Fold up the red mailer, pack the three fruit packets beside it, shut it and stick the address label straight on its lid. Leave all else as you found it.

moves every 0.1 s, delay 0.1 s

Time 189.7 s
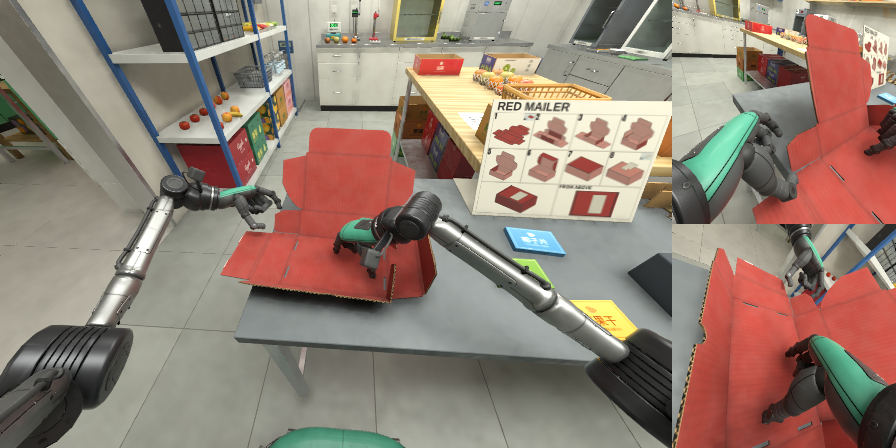C544 R513603327499600500424499565064t515492624i514598626m507544570r490540562l479540556e597576263 L460598361569567473460505409041t513491617i515414618m506456574r490460566l479461560e418580269 E504532

Rm500500497r500500497l500500498 L512496504492509506500
Rt501519503i501487502m500500497l500500498 L511496504491510506500
Rt501518503i501488502m500500497r500501497l500501498 L512496504492510505500
Rt501514503i501491502m500500497l500501498 L515495503493509505500
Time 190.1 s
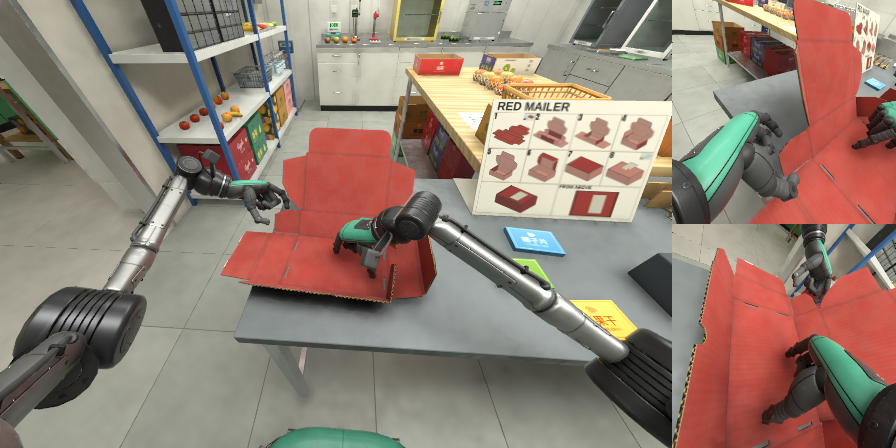C544 R513603327499600500424499565064t514492624i514598626m507544566r490540559l479540554e597576263 L464596361561568458449493414041t515492618i515414618m506456574r490460566l479461560e422573279 E504532

Rt501512502i501493501m500501498r500501498l500501498 L520495500494508506500
Rt501511502i501494501r500501499 L524496499495508506500
Rt501513502i501492501l500501499 L525496498495509506500
Rt501512502i501493501r500502499 L519497499496507504500
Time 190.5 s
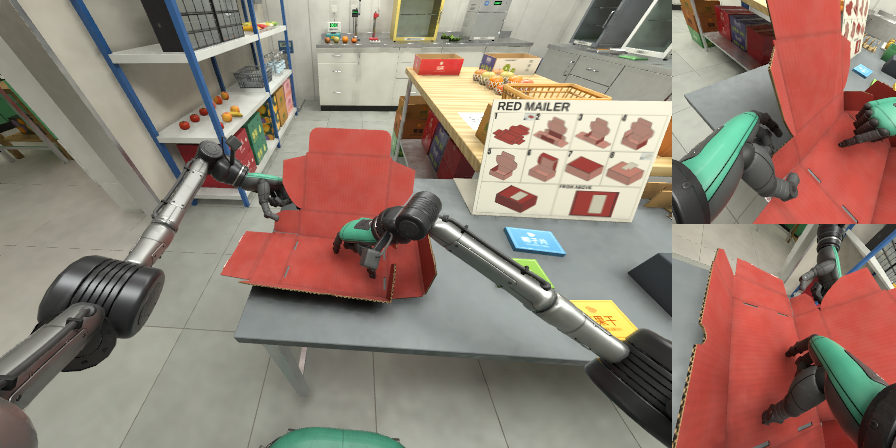C544 R513603327499600501424499565065t514492624i514598626m507545563r490541557l478541551e597576263 L472594359548568444439480424041t515492618i515414618m506456574r490460566l479461560e428566286 E504532

R503520499t501509502i501496501r500501500 L510499501498503502500
Rt500507502i500497501m500500502r500500501l501499501
Rt500506502i500498501m500499503r500499503l501499503
Rt500505501m500499504r500499503l501499503
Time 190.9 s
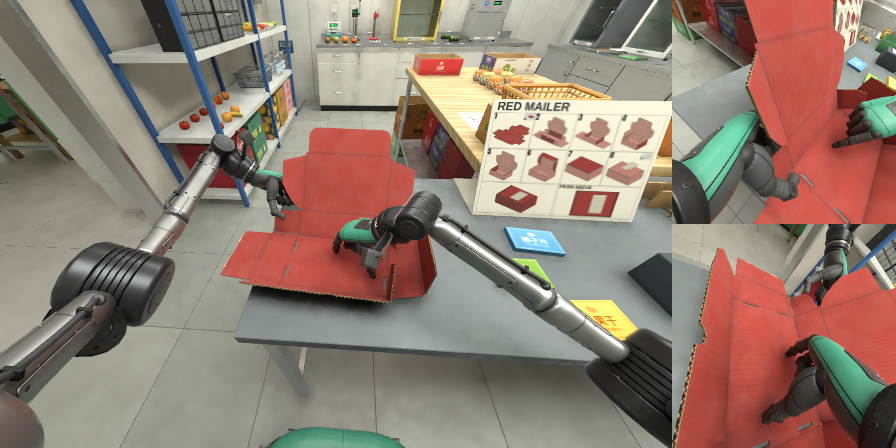C544 R513603328499600500424499565065t515492624i514598626m507545564r490542557l478541552e597576263 L476593359543567440436476427041t515492618i515414618m506456574r490460566l479461560e432563289 E504532

Rt501507501i501498501m500499504r500499503l501499503
Rt501511502i501493502m500500502
Rt501518503i501486502m500500499r500501500l500500499 L500502504
Rt501521503i501484502m500500497r500501498 L501503504
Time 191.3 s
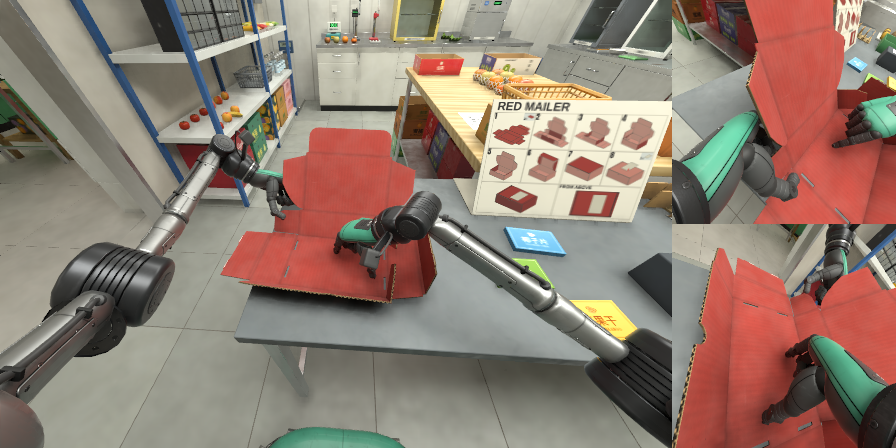C544 R513603327499600500424499565064t515492624i514598626m507544568r490541561l479540555e597575263 L476593359543567440436476427041t515492618i515414618m506456574r490460566l479461560e432563289 E504532

Rr500501497l500500498
Rt501520503i501485502m500500497l500501498
Rt501517502i501488502m500501498r499501498
Rt501514502i501490502m500501498r499501498
Rt501512502i501493501l500501499 L499498499500501500500
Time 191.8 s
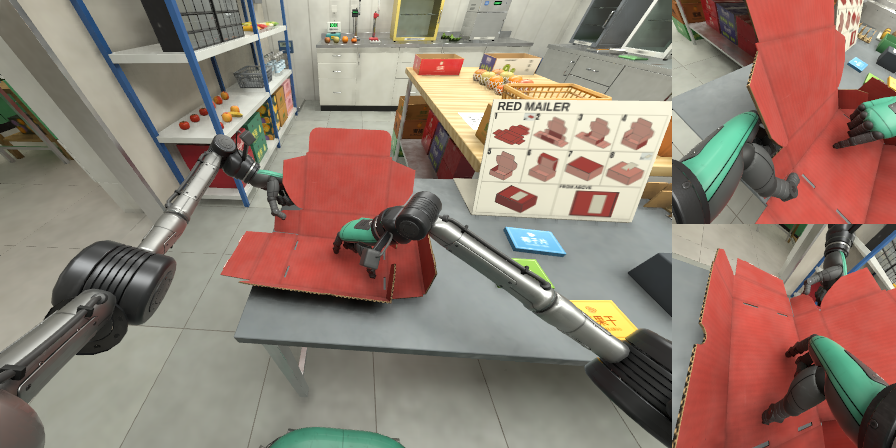C544 R513603327499600501424499565064t515492624i514598626m507544564r490542558l478541552e597576263 L476593359543567440436476427041t515492618i515414618m506456574r490460566l479461560e432562289 E504532

Rt501510502i501494501 L498492493500503500500
Rt501508502i501496501m500500501r500500501l501500501 L497491489501505498500
Rt500507502i500497501m500499502r500499502l501499502 L496494490504506495500
Rt500506502i500498501m500499504r500499503l501498503 L496498492508507492500
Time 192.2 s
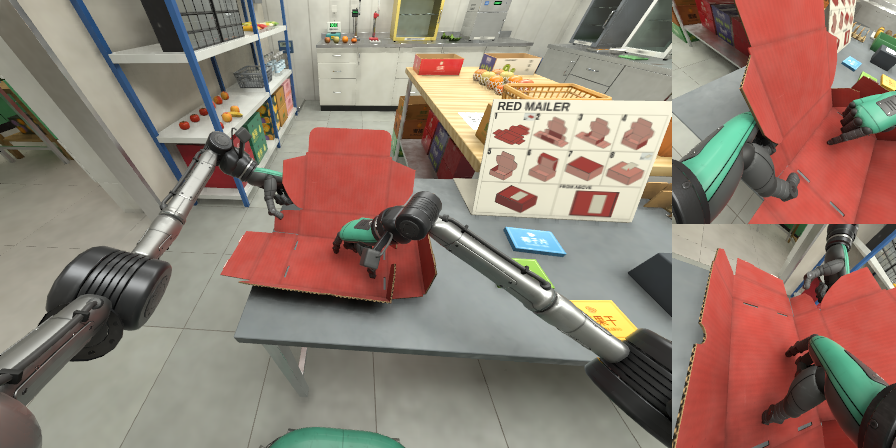C544 R513603327499600500424499565065t515492624i514598626m507545563r490543556l478542551e597575263 L475590356541568439433477429041t515492618i515414618m506456574r490460566l479461560e430564288 E504532

Rt500505501i500499500m500499504r500499503l500499503 L496501493510507490500
Rt501508502i501496501 L496502495510507490500
Rt501515502i501490502 L497502497509505492500i501501500
Rt501524503i501482502m500501499r500500499l501500499 L498502498508504494500
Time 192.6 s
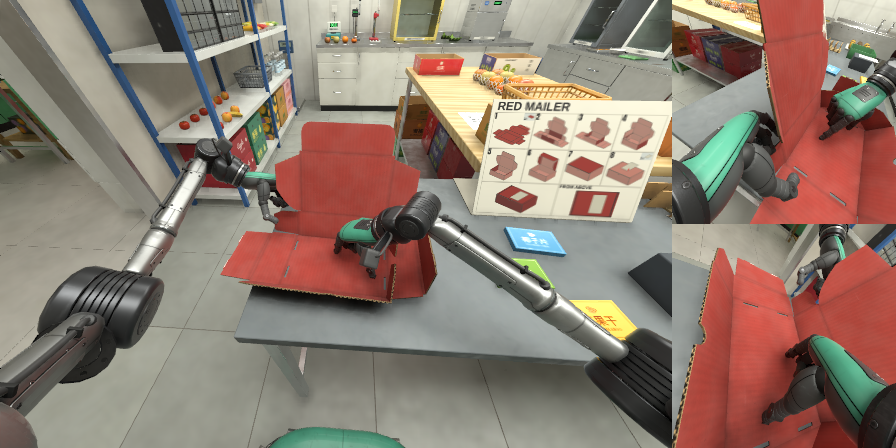C544 R513603327499600500424499565064t515492624i514597626m507543568r490542560l478540555e597575263 L474589352544571445424496435042t515492618i515414618m506456574r490460566l479461560e427569283 E504532

Rt501528503i502478502m500500497r500501497l501501498 L498503498507504494500i501502500
R503520499t501527503i502480502 L498503498507503493500
Rm500500497r500501497l500501498 L499503499508502493500i500502500
Rt501525503i501485501l500500498 L499504499508502493500
